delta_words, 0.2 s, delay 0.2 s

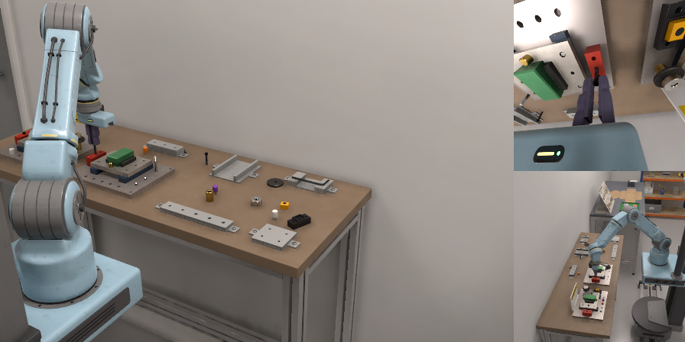R -464 656 1569, 0 100 0, -86 0 52, 8. Base. Camera 743, 0 43 90, 100 0 0

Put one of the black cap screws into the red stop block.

R down 6 near 1 close 8
